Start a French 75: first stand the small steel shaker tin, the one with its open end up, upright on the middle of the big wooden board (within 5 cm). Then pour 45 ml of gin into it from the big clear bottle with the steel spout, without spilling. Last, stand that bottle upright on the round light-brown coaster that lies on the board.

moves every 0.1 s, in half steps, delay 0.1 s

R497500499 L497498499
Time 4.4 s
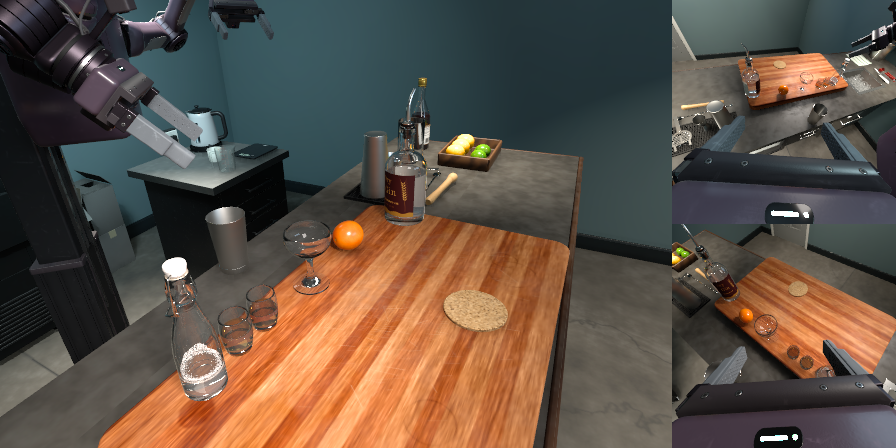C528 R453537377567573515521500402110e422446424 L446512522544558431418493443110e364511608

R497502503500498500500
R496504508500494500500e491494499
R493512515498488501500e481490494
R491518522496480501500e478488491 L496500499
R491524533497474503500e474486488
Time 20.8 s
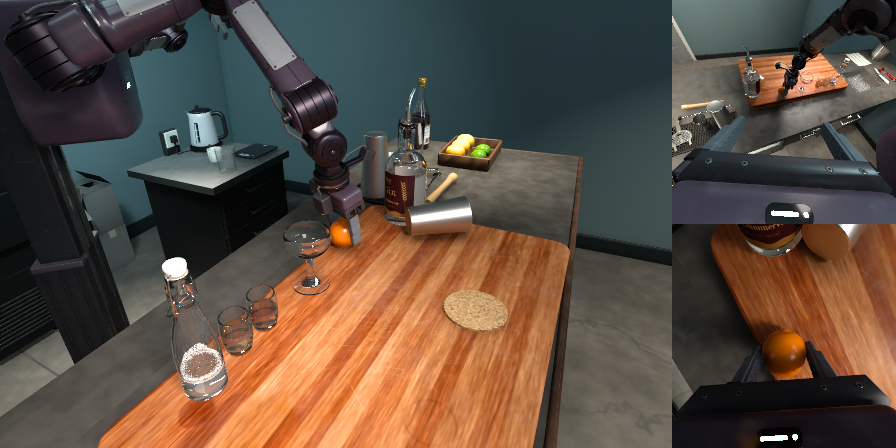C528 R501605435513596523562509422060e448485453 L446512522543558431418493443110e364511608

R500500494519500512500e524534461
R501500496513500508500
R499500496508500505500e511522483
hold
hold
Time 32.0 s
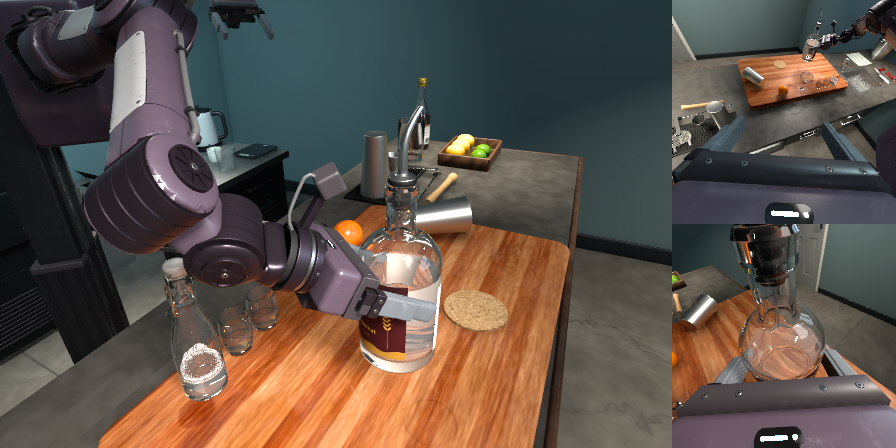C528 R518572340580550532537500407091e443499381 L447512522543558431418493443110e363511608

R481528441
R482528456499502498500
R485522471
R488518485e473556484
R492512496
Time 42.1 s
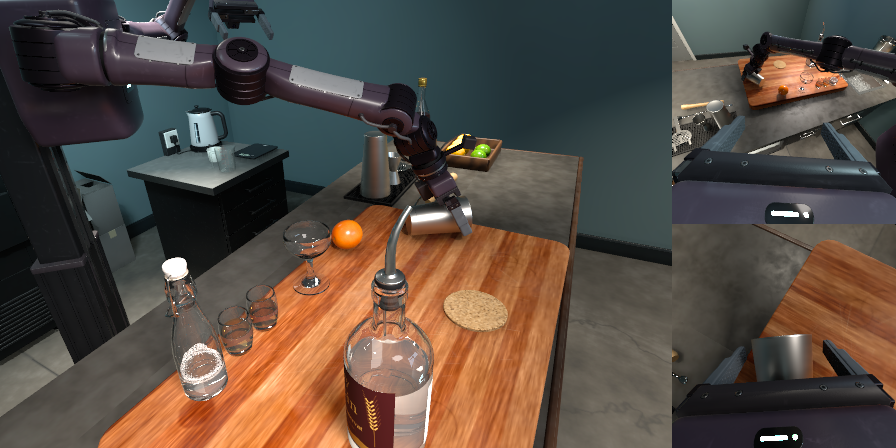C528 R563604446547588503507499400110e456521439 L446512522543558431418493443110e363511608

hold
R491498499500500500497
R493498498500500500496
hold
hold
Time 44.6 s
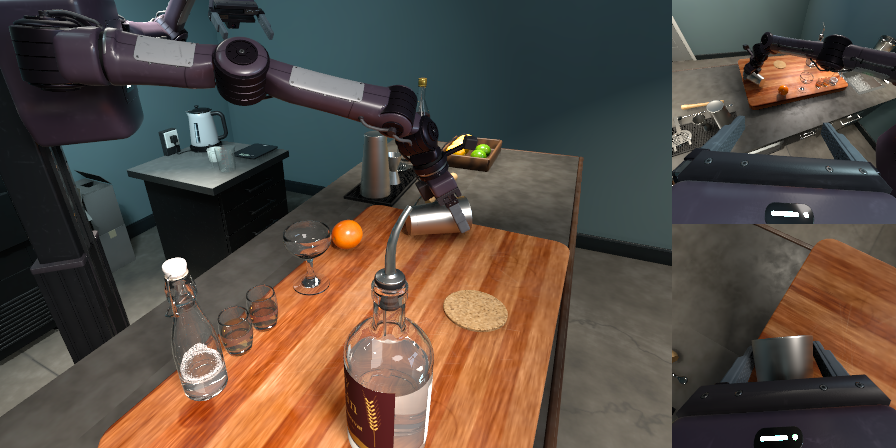C528 R563605445546589503507499400078e456521437 L446512522543558431418493443110e363511608

hold
hold
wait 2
R491492499
R489484498
R485472499
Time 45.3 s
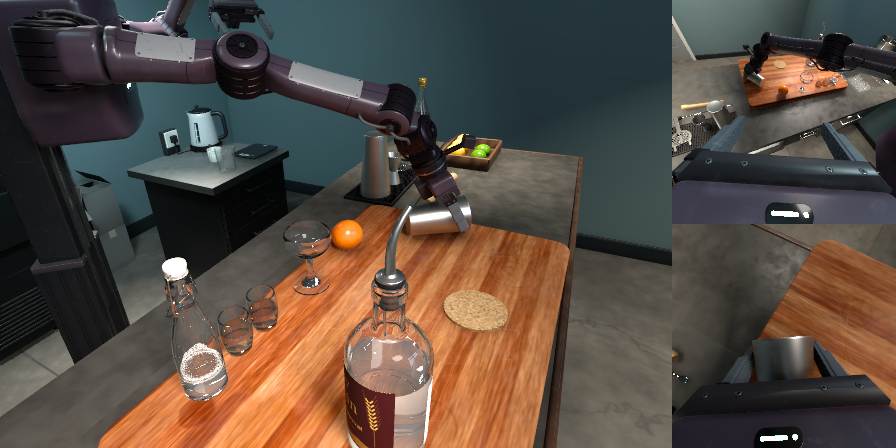C528 R562604445547588502507499400078e456519440 L446512522543558431418493443110e364511608

R480464499
R476456498
R475452494
R471452491e487468528
R468454488e484472533
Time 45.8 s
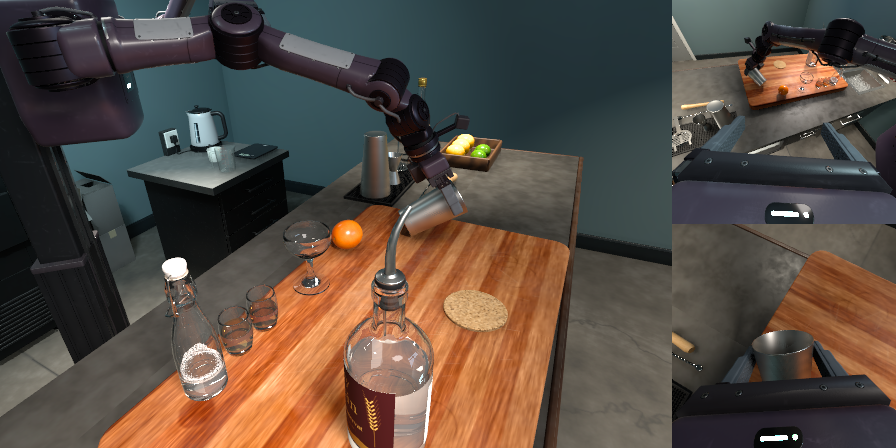C528 R558593445547588502507499400078e454508451 L446512522543558431418493443110e363511608

R465456487
R462458484
R460462478
R459466475
R459470470
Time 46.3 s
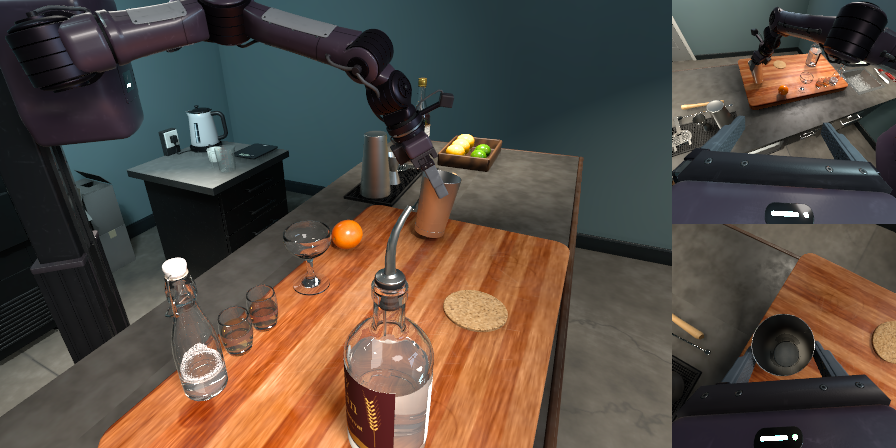C528 R548582441547588502507499400078e448498462 L446512522543558431418493443110e364511608

R462472467
R465476468
R471478472e497478497
R478486480e499476492
R484490486e501484491
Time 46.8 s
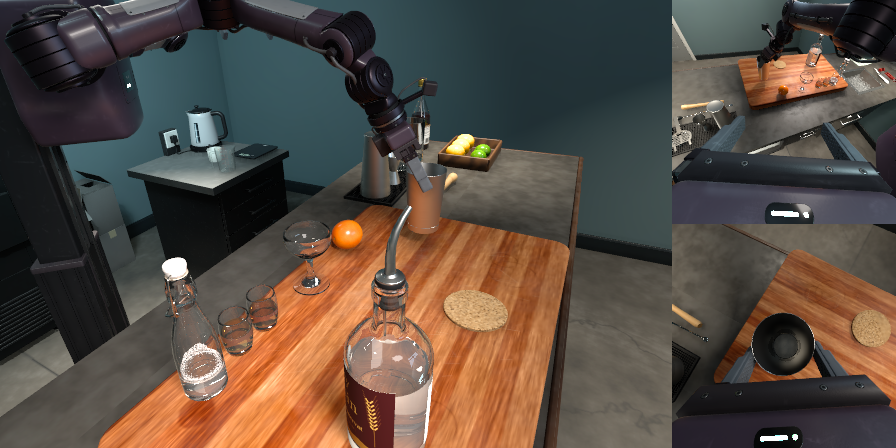C528 R539575434547588502507499400078e444492466 L446512522543558431418493443110e364511608

hold
hold
hold
R495498491
R491498482
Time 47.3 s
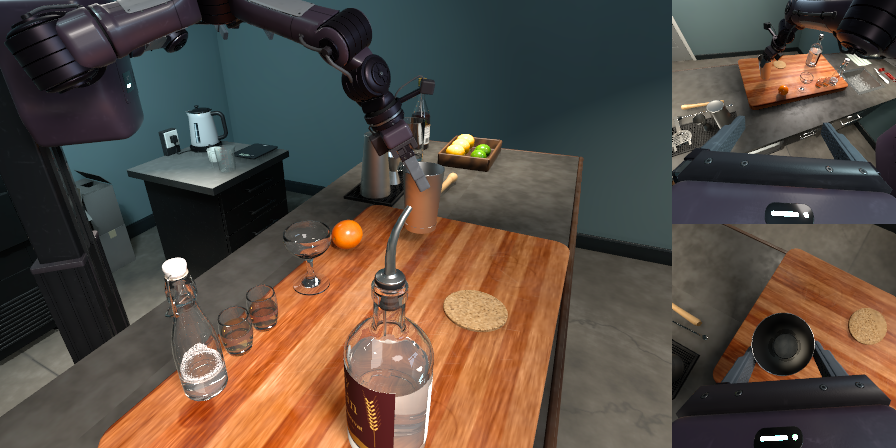C528 R538575432547588502507499400078e443489466 L446512522543558431418493443110e364511608

R487498471502498499500
R483500464
R478500451500498500500
R476500439500496500500
R470502430500496500500
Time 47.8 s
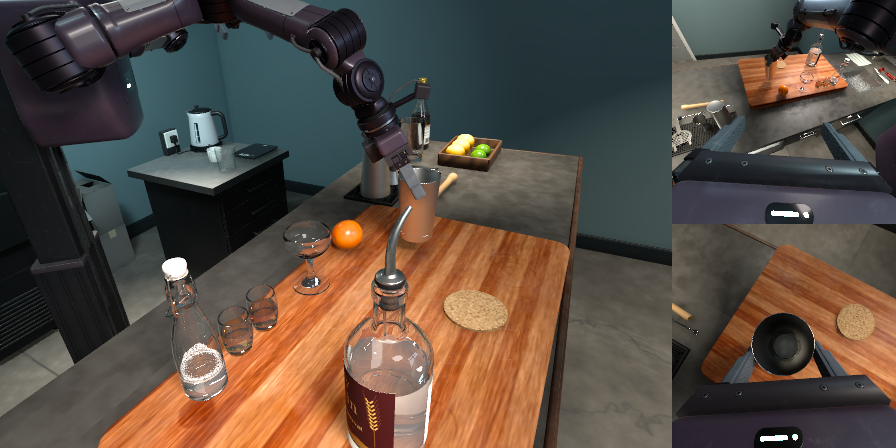C528 R533575421547588504509500400078e445489462 L446512522543558431418493443110e364511608

R469502426500496500500
R468500422
R467500421500498500500
R467502421500496500500
R465502421500496500500e521498448
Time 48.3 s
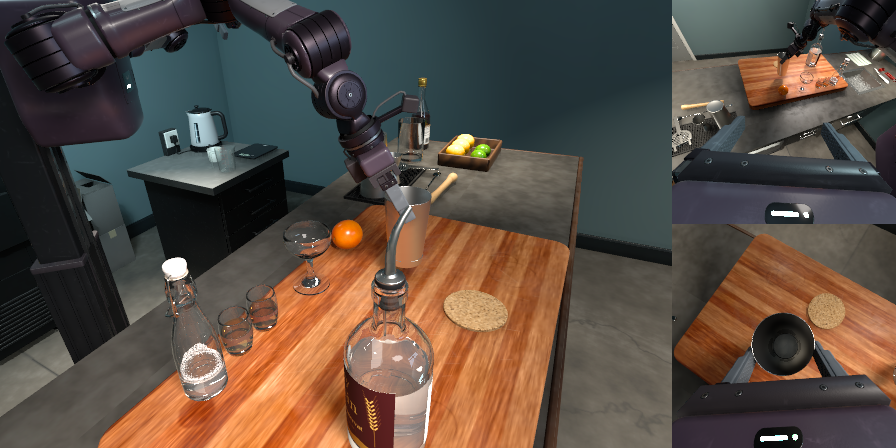C528 R525576402546588505512500401078e449489454 L446512522543558431418493443110e364511608

R466502423500496500500
R466500425500496500500
R470504428
R472506434500498500500
R475510443500496500500
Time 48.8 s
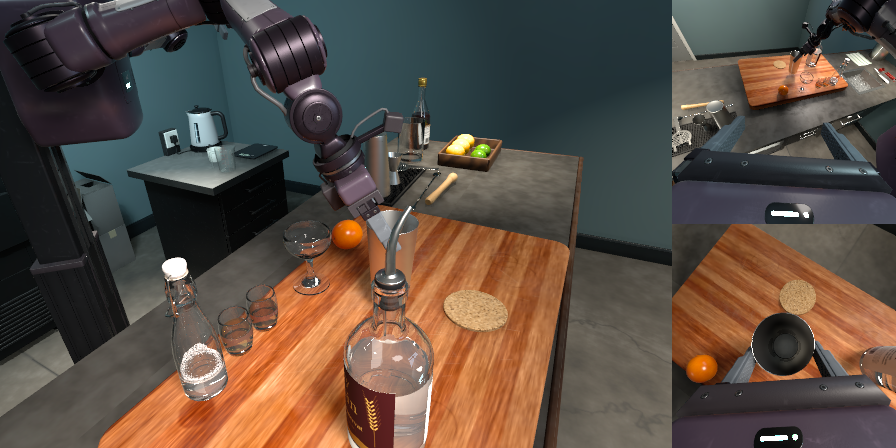C528 R516577381546589507515500401078e454489440 L446512522543558431418493443110e364511608

R479510454
R484510468
R488510479
R492508490
R495506498
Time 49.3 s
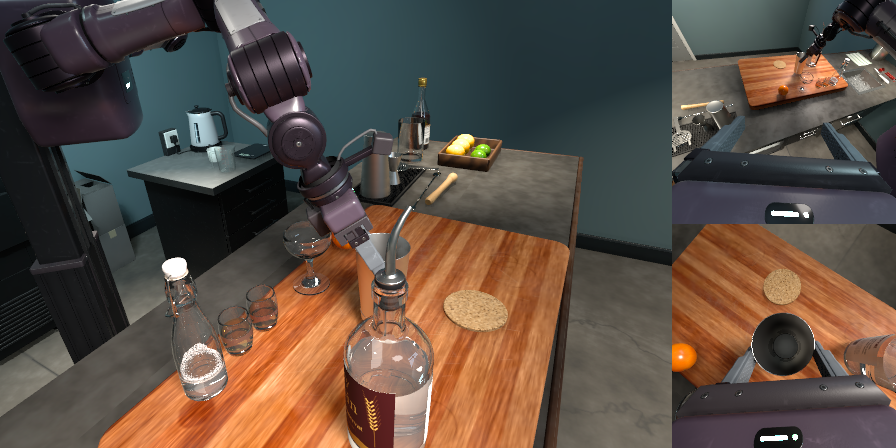C528 R512581371546589508517500401078e456492430 L446512522543558431418493443110e364511608

hold
hold
hold
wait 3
R497496503
hold
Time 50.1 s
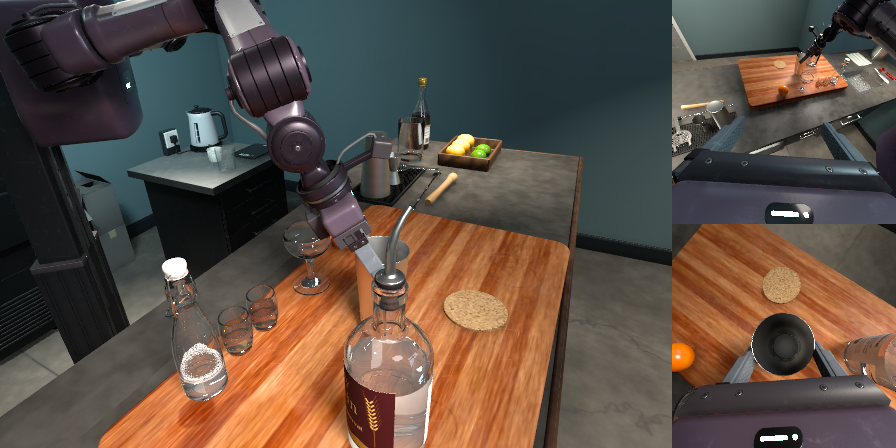C528 R512582371546589507517500401078e456492430 L446512522543558431418493443110e364511608

hold
hold
R496500499
R497504499
R497508499
R498508501
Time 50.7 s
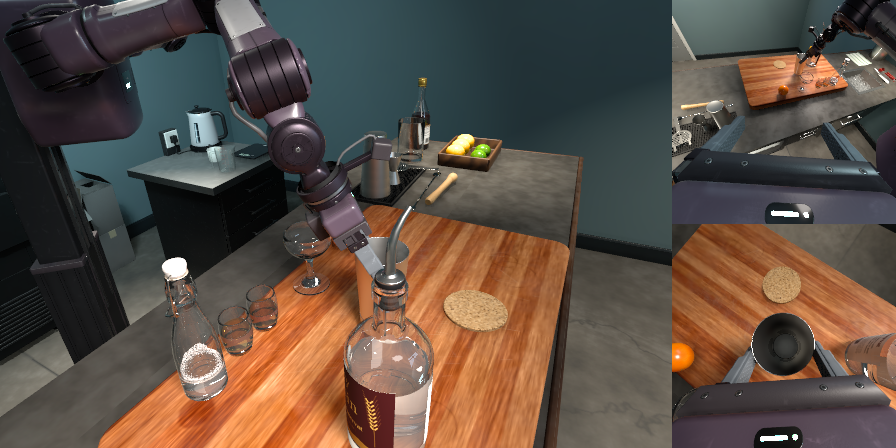C528 R512583371546589507517500401078e456493430 L446512522543558431418493443110e364511608

R496506501
R496506501
R496506501
R498506501
R498504501500498500500
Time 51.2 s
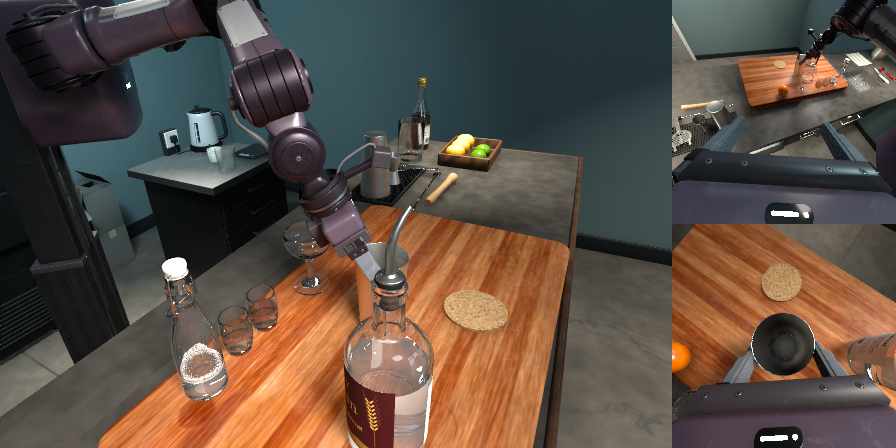C528 R512585372546589507517500401078e456494430 L446512522543558431418493443110e364511608

R498506501
R498504501500500500500
R498504501
R498500501
R498500501500500500497
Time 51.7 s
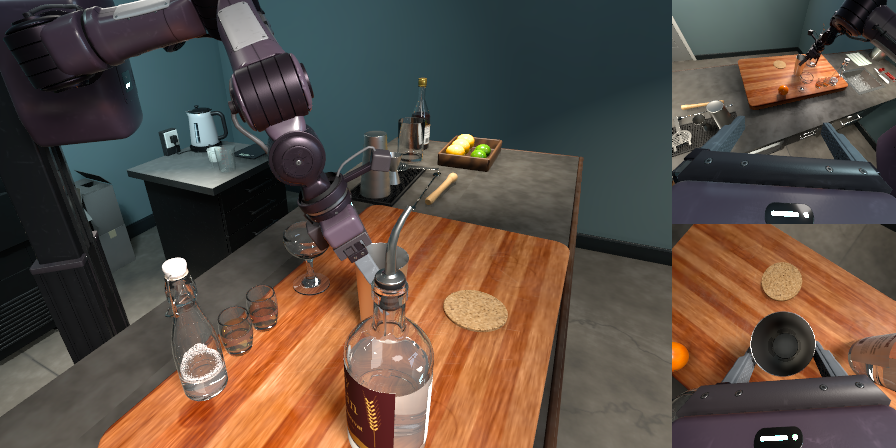C528 R512586372546589508517500401077e457495429 L446512522543558431418493443110e364511608

R498498501500500500508
hold
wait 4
R497500499500500500533
hold
hold
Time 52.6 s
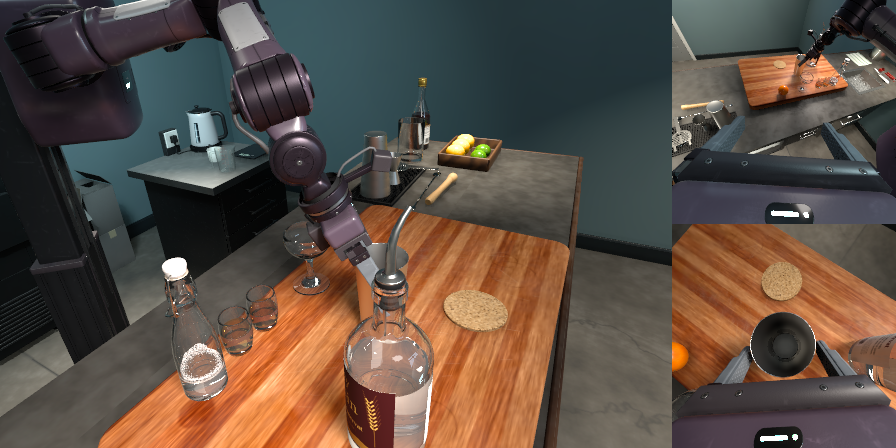C528 R512586371546589508517500401098e457495429 L446512522543558431418493443110e364511608

hold
R496494499
R492488501
R487478498
R482466496
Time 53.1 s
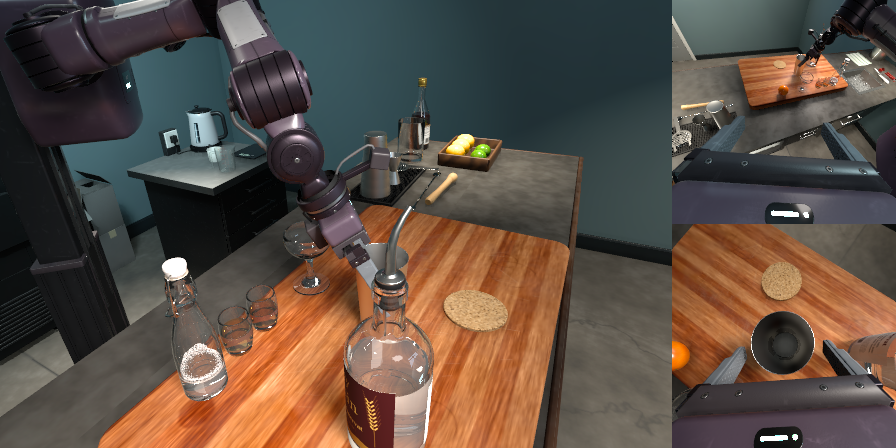C528 R511585371546589508517500401110e456494429 L446512522543558431418493443110e364511608

R472454489501498497500e492470496
R463442481502498493500e486448484
R456436467502498493500e476430464
R454436455503496490500e472428446
R455444442504496488500e464434426
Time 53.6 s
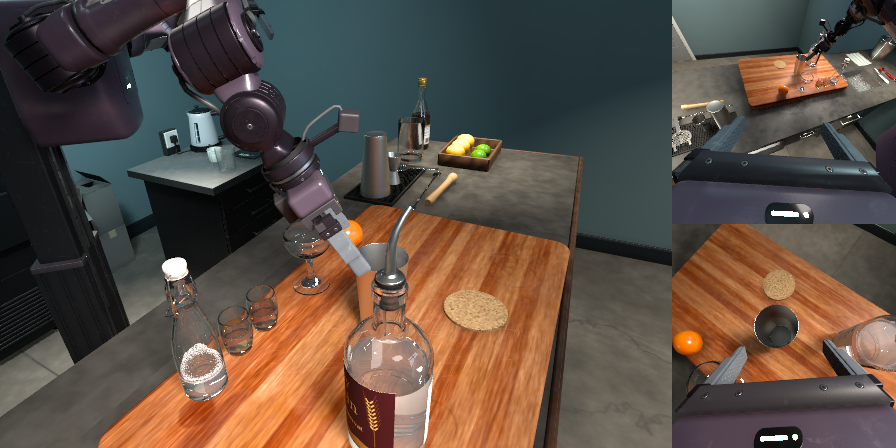C528 R502570366550586509519499402110e453482426 L446512522543558431418493443110e364511608

R460454430503496486500e454438404
R466466417505496483500e446454388
R473478408504496482500e443476378
R478492404505496479500e440500377
R482504404504498477500e435522375
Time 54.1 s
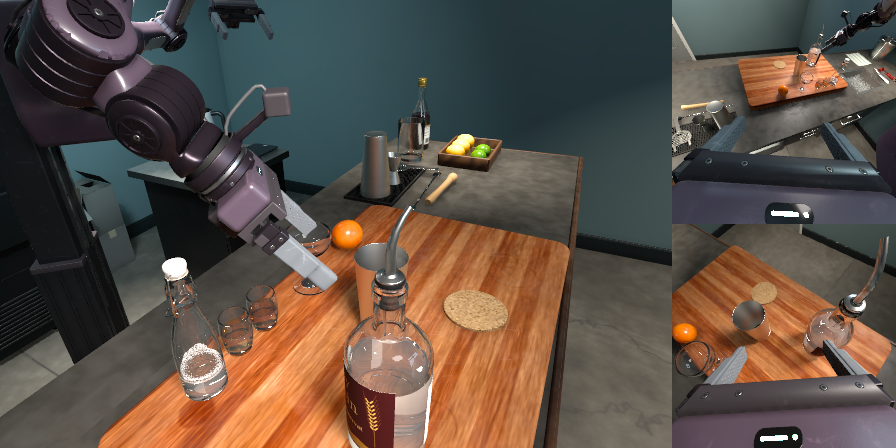C528 R492561341564575515523500403110e435468391 L446512522543558431418493443110e364511608

R489518412506498475500e439546384
R494530425507498472500
R498538441507500472500
R502540459506502475500
R504534475505502479500
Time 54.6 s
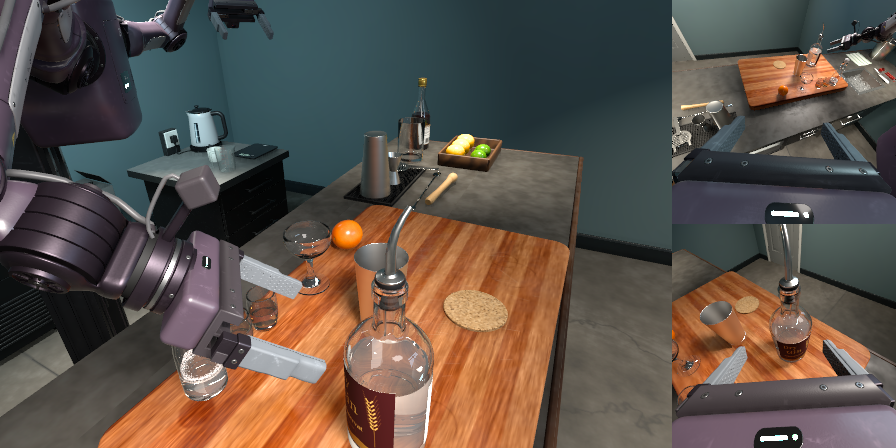C528 R491569322579558520525500403110e422482368 L446512522543558431418493443110e364511608

R500524489503500486500
R499514498501500491500
R498504501
hold
hold
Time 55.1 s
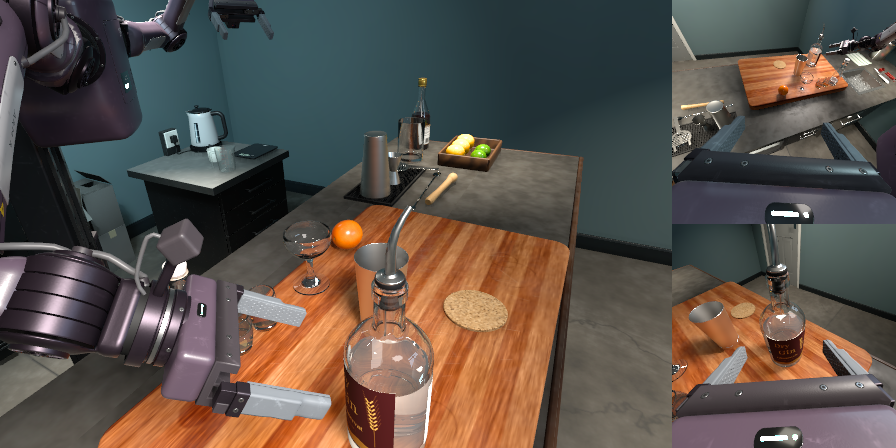C528 R492574320584550521524499403110e417493360 L446512522543558431418493443110e364511608

hold
R499504503
R504512505
R513520506
R520524510
R532530512
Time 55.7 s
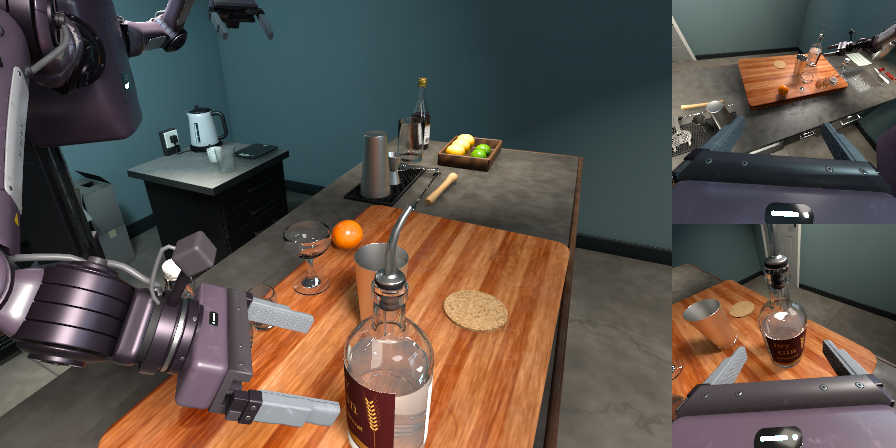C528 R495578321584550521524500403110e417495360 L446512522543558431418493443110e364511608

R540536515
R544532516
R545528513e481532490
R540522511e476534485
R534518511e470536483
